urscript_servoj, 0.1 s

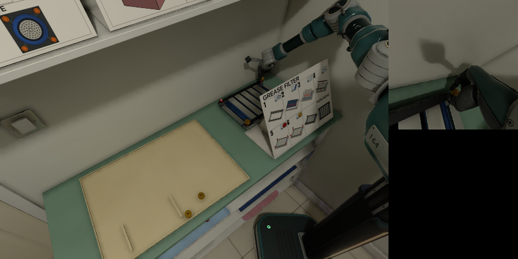R joints 90 101 -138 75 -130 42 -70, 193 -751 905, 0 0 -100, -15 -99 0, 1, tips 16 37 123, 16 59 124, 7 45 63, -10 43 56, -22 42 51. Torso joints 845. Base. Camera 479 275 1649, 8 -65 -76, -100 -4 -7
servoj([1.5731, 1.7543, -2.4160, 1.3125, -2.2767, 0.7310, -1.2304])
rq_move(254)
set_thumb([0.016, 0.037, 0.123])
set_index([0.016, 0.059, 0.124])
set_middle([0.007, 0.045, 0.063])
set_ring([-0.010, 0.043, 0.056])
set_little([-0.022, 0.042, 0.051])
set_torso([0.845])
set_base([0.000, 0.000, 0.0000])

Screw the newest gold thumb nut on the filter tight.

servoj([1.5660, 1.6516, -2.4389, 1.2375, -2.0895, 0.8933, -1.0744])
rq_move(255)
set_thumb([0.016, 0.043, 0.121])
set_index([0.017, 0.051, 0.122])
set_ring([-0.010, 0.043, 0.057])
